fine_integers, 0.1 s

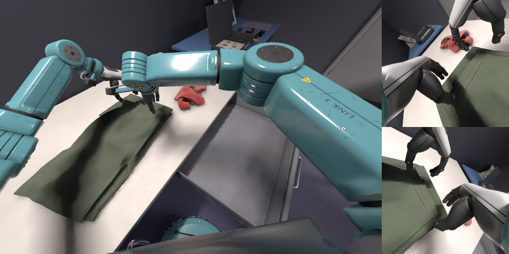R 592 85 907, 0 0 -100, 100 -6 0, 54, tips 15 12 125, 21 81 126, 4 82 125. L 667 199 907, 0 0 -100, -66 75 0, 54, tips 15 -12 125, 21 -82 126, 4 -81 125. Base. Head -8 52. Camera 182 -10 1261, 61 -8 -79, -14 -99 0
59228,8502,90699,-22910,-21492,1,5431,1500,1224,12477,2128,8116,12560,417,8194,12546,66743,19868,90725,11121,-29367,-3,5444,1523,-1198,12451,2096,-8153,12560,403,-8131,12542,0,0,0,-1379,9085

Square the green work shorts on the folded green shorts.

59476,8458,90598,-22882,-21470,43,5415,1493,1168,12481,2129,8154,12559,388,8226,12540,66816,19646,90622,11114,-29351,-98,5493,1523,-1141,12448,2101,-8155,12562,399,-8177,12537,3,3,4,-1376,9085
